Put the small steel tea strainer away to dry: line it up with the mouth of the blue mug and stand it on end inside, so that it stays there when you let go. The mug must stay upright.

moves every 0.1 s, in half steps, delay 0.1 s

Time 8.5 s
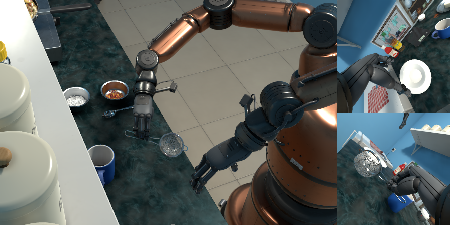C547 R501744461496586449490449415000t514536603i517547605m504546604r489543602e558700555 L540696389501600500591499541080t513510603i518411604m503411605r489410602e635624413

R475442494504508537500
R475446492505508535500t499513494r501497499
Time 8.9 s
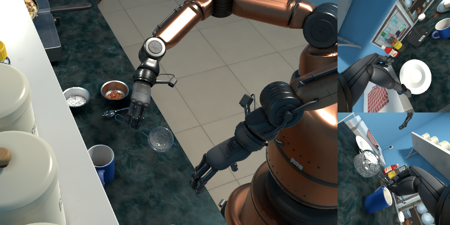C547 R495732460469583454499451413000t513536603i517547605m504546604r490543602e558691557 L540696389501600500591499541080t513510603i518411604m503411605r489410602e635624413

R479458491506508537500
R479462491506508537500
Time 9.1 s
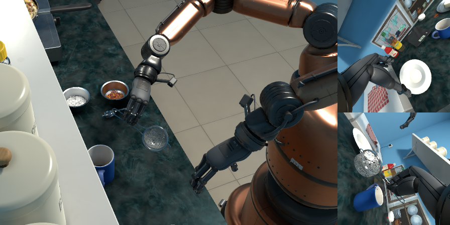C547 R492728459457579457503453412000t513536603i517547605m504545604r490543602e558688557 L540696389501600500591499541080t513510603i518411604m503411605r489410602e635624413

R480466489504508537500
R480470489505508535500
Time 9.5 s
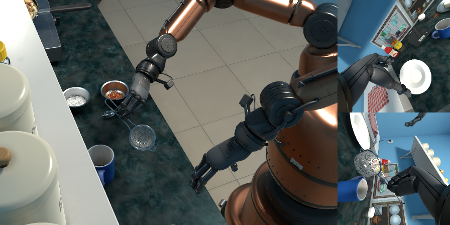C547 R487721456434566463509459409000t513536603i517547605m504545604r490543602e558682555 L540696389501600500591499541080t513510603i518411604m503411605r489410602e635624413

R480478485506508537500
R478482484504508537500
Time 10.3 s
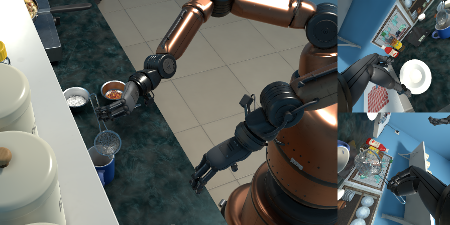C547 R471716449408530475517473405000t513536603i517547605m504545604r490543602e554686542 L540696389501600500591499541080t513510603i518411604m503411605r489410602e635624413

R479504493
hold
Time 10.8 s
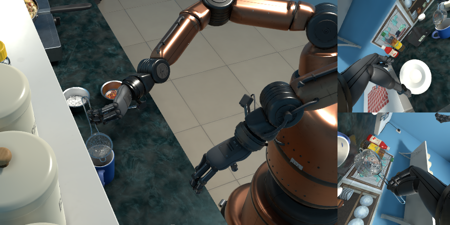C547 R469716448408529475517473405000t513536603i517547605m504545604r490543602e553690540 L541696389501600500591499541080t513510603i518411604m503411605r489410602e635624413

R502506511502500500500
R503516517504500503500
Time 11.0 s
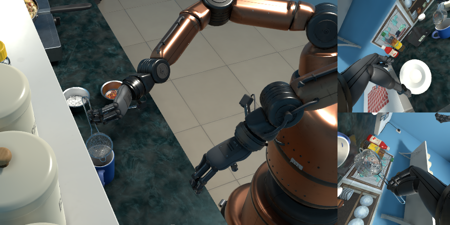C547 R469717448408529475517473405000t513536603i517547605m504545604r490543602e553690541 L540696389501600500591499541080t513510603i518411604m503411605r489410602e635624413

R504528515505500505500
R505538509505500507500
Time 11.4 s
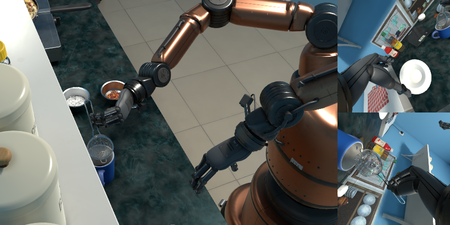C547 R470725451406526477518478404000t513536603i517547605m504545604r490543602e554695542 L540696389501600500591499541080t513510603i518411604m503411605r489410602e635624413

R502544498e503544496
R502544500e506552499
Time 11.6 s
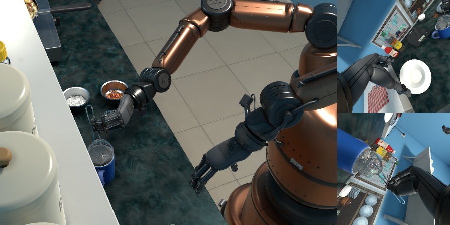C547 R470730450406526477518479404000t513536603i517547605m504545604r490543602e554699542 L541696389501600500591499541080t513510603i518411604m503411605r489410602e635624413

R500544502500500502500e507548497
R502542500e507544495
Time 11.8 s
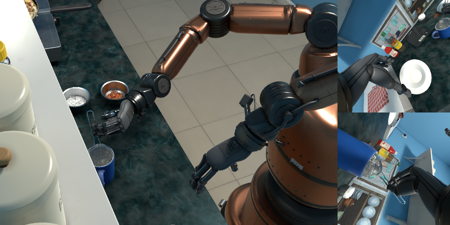C547 R470734451406525477518479404000t513535603i517547605m504545604r490543602e555704542 L540696389501600500591499541080t513510603i518411604m503411605r489410602e635624413

R502538500
R502528500
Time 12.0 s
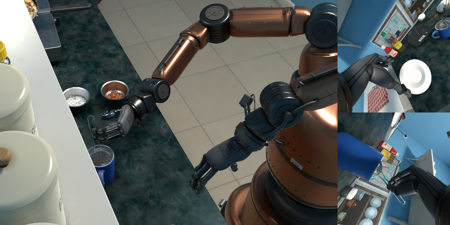C547 R470739451406525477518479404000t513535603i517547605m504545604r490543602e555709541 L540696389501600500591499541080t513510603i518411604m503411605r489410602e635624413

R500520500
R500512500
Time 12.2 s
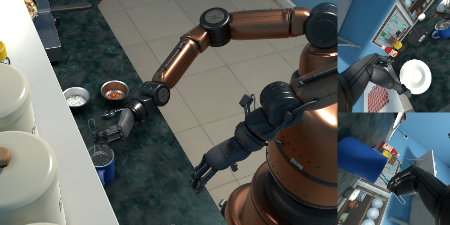C547 R470741451406525477518479404000t513535603i517547605m504545604r490543602e556711541 L540696389501600500591499541080t513510603i518411604m503411605r489410602e635624413

hold
hold
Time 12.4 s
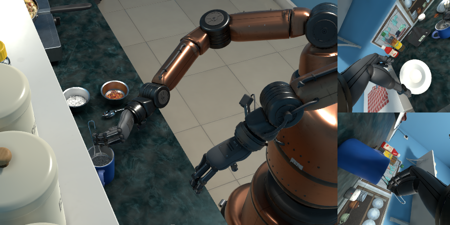C547 R470742451406525477518479404000t513535603i517547605m504545604r490543602e556712540 L540696389501600500591499541080t513510603i518411604m503411605r489410602e635624413

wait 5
R502504500
R502508500
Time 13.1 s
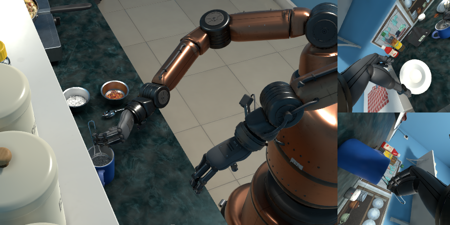C547 R470742451406525477518479404000t513535603i517547605m504545604r490543602e556712540 L540696389501600500591499541080t513510603i518411604m503411605r489410602e635624413

hold
hold
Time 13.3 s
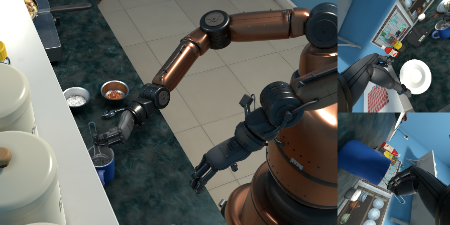C547 R470743451406525477518479404000t512535603i517546605m504545604r490542601e556712540 L540696389501600500591499541080t513510603i518411604m503411605r489410602e635624413

R500500500
hold
Rt499510496i500491496m500498499r500499500
Rt500503499i500497499m500499500r500499500
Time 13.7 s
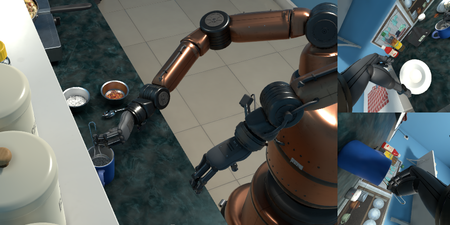C547 R470743451406525477518479404000t512534604i517546604m504544604r490542601e556712540 L540696389501600500591499541080t513510603i518411604m503411605r489410602e635624413

Rt500499500i500501500m500501500r500501500
Rt500497500i500503500m500503500r500504500
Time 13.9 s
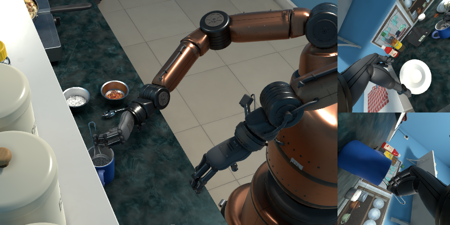C547 R470743451406525477518479404000t512533604i517546605m504545604r490542602e556712540 L540696389501600500591499541080t513510603i518411604m503411605r489410602e635624413

R502498500t500496500i500505500m500506500r500506500
Rt500481500i500519500m500517501r500519501
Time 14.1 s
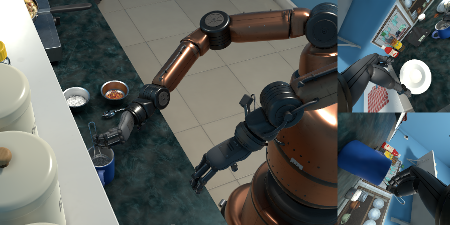C547 R470743451406525477518479404004t512531604i517549605m504547604r490545601e556712540 L540696389501600500591499541080t513510603i518411604m503411605r489410602e635624413

Rt500479500i501519500m500516501r500522501
Rt500483500i501515500m499516501
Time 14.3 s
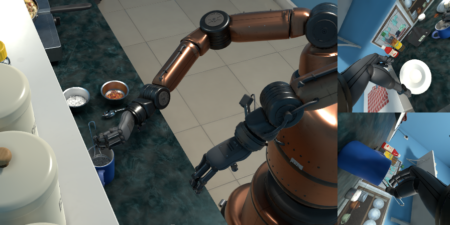C547 R470743451406525477518479404028t512519604i517561605m504558605r490558603e556712540 L540696389501600500591499541080t513510603i518411604m503411605r489410602e635624413

Ri501506500r500510500
hold
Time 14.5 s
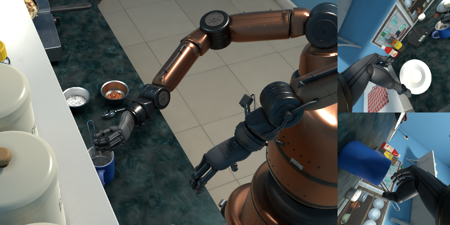C547 R470743451406525477518479404041t512512604i517567605m504565605r490566603e556712540 L540696389501600500591499541080t513510603i518411604m503411605r489410602e635624413

Rm500502500
hold
hold
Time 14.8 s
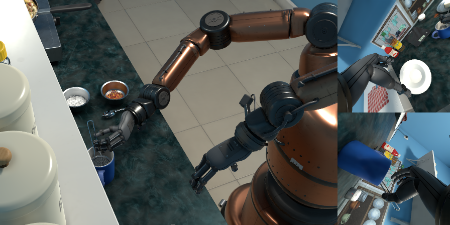C547 R470743451406525477518479404044t512511604i518567605m503567605r490568602e556712540 L540696389501600500591499541080t513510603i518411604m503411605r489410602e635624413

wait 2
R502500500
R504498503
hold
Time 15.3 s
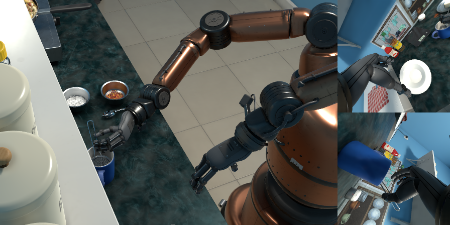C547 R470743451406525477518479404044t512511604i518567605m503567605r490568602e556712541 L540696389501600500591499541080t513510603i518411604m503411605r489410602e635624413

R504498501
R510496500
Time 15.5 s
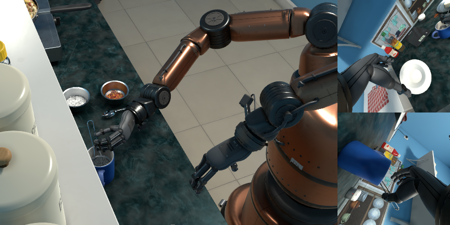C547 R471743451406525477518479404044t512511604i518567605m503567605r490568602e556712541 L540696389501600500591499541080t513510603i518411604m503411605r489410602e635624413

R517490505
R533480509
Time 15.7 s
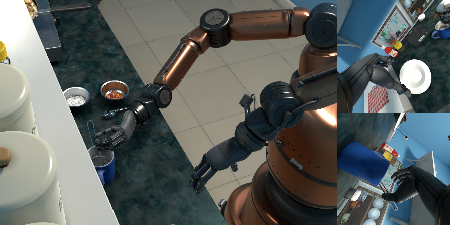C547 R472742451406525477518479404044t512511604i518567605m503567605r490568602e556710543 L540696389501600500591499541080t513510603i518411604m503411605r489410602e635624413

R546470513
R560454518
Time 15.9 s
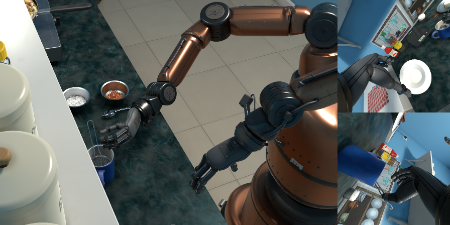C547 R477739452406525477518479404044t512511604i518567605m503567605r490568602e556704546 L540696389501600500591499541080t513510603i518411604m503411605r489410602e635624413

R570440519
R568432519
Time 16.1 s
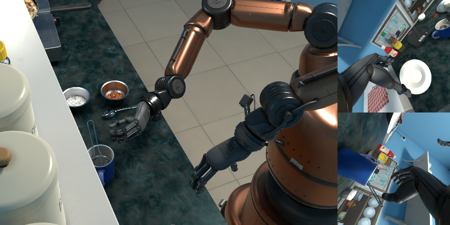C547 R485733454406525477518479404044t512511604i518567605m503567605r490568602e556694551 L540696389501600500591499541080t513510603i518411604m503411605r489410602e635624413

R558432515e513418530
R543440511e514438525
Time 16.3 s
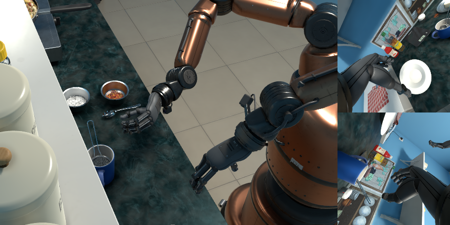C547 R492725456406525477518479404044t512511604i518567605m503567605r490568602e558685554 L541696389501600500591499541080t513510603i518411604m503411605r489410602e635624413

R531452507
R515472504
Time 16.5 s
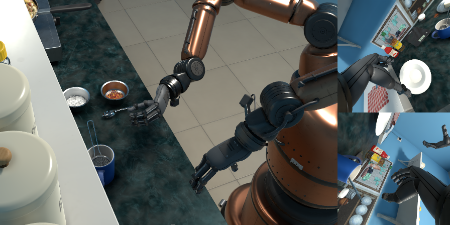C547 R495720457406525477518479404044t512511604i518567605m503567605r490568602e559679556 L541696389501600500591499541080t513510603i518411604m503411605r489410602e635624413

hold
R500498500
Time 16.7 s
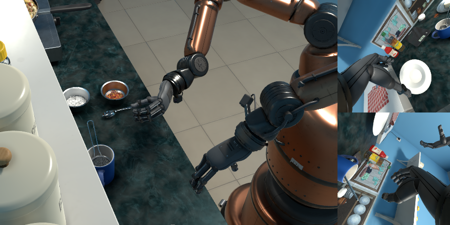C547 R496719457406525477518479404044t512511604i518567605m503567605r490568602e559678556 L541696389501600500591499541080t513510603i518411604m503411605r489410602e635624413

hold
hold
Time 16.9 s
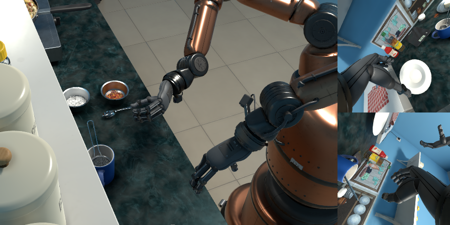C547 R496719457406525477518479404044t512511604i518567605m503567605r490568602e559678556 L540696389501600500591499541080t513510603i518411604m503411605r489410602e635624413

hold
hold
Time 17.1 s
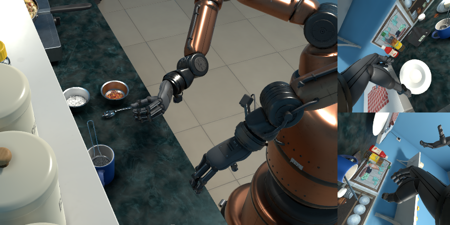C547 R496719457406525477518479404044t512511604i518567605m503567605r490568602e559678556 L541696389501600500591499541080t513510603i518411604m503411605r489410602e635624413

R500500500
hold
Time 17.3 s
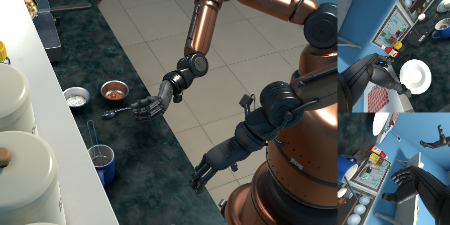C547 R496719457406525477518479404044t512511604i518567605m503567605r490568602e559678556 L540696389501600500591499541080t513510603i518411604m503411605r489410602e635624413

hold
hold
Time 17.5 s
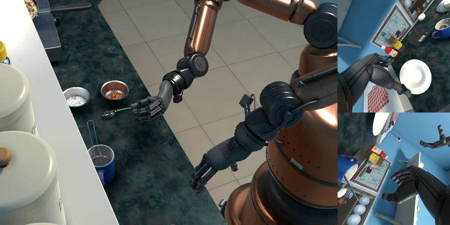C547 R496719457406525477518479404044t512511604i518567605m503567605r490568602e559678556 L540696389501600500591499541080t513510603i518411604m503411605r489410602e635624413

done
